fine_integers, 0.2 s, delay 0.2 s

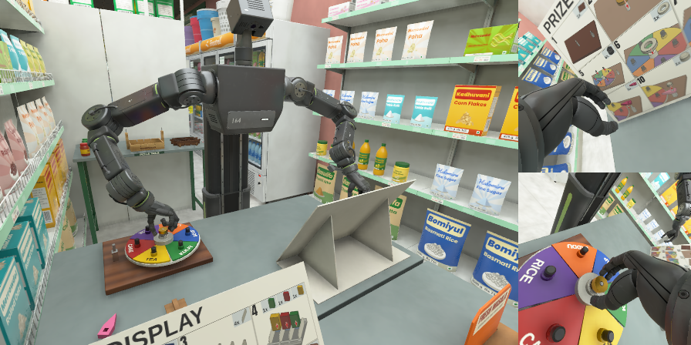R 184 -350 85, 2 -1 -100, -18 98 -1, 38, tips 13 14 105, 20 64 105, 5 65 105, -8 34 55, -18 33 48. L 378 319 122, 0 0 -100, -97 -26 0, 31, tips 13 -17 105, 20 -61 106, 6 -61 106, -9 -34 56, -18 -33 50. Base. Camera 970 -470 540, -81 49 -32, 50 86 3
18414,-35016,8544,-2785,31123,-168,3791,1280,1401,10465,2008,6429,10543,529,6475,10516,-829,3387,5494,-1820,3322,4825,37812,31920,12190,-24913,19122,-55,3143,1267,-1716,10469,2040,-6091,10578,590,-6147,10569,-857,-3375,5561,-1759,-3296,5013,0,0,0

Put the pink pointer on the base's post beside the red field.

18213,-35329,8718,-6988,30576,-5,3751,1248,1475,10475,2020,6475,10541,529,6413,10510,-838,3387,5450,-1821,3320,4927,37883,31957,12160,-24916,19124,-49,3098,1337,-1709,10448,2037,-6096,10576,587,-6152,10566,-860,-3374,5553,-1731,-3298,5031,-8,22,2
